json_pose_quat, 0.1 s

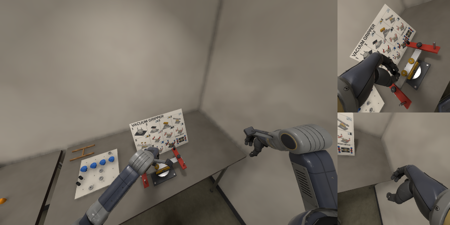R 394 -390 369, 0 0 -100, 92 -39 0, 44, tips 15 18 124, 24 76 125, 6 76 125, -10 40 66, -22 39 59. L 449 48 203, 0 1 -100, -99 17 0, 7, tips 15 -36 124, 24 -57 125, 6 -58 125, -10 -42 56, -22 -42 51. Base. Camera 119 -6 805, 79 -5 -61, -7 -100 0
{"right": {"position": [0.394, -0.390, 0.369], "rotation": [0.000, 0.834, 0.552, 0.000], "gripper": 0.044, "thumb": [0.015, 0.018, 0.124], "index": [0.024, 0.076, 0.125], "middle": [0.006, 0.076, 0.125], "ring": [-0.010, 0.040, 0.066], "little": [-0.022, 0.039, 0.059]}, "left": {"position": [0.449, 0.048, 0.203], "rotation": [0.002, -0.644, 0.765, 0.003], "gripper": 0.007, "thumb": [0.015, -0.036, 0.124], "index": [0.024, -0.057, 0.125], "middle": [0.006, -0.058, 0.125], "ring": [-0.010, -0.042, 0.056], "little": [-0.022, -0.042, 0.051]}, "base": [0.000, 0.000, 0.000]}

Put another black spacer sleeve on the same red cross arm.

{"right": {"position": [0.393, -0.391, 0.369], "middle": [0.006, 0.077, 0.125], "little": [-0.021, 0.039, 0.059]}, "left": {"position": [0.453, -0.004, 0.216], "rotation": [0.000, -0.644, 0.765, 0.000], "gripper": 0.000, "thumb": [0.016, -0.045, 0.121], "index": [0.023, -0.050, 0.123], "middle": [0.006, -0.054, 0.123], "ring": [-0.011, -0.042, 0.056], "little": [-0.021, -0.041, 0.052]}}
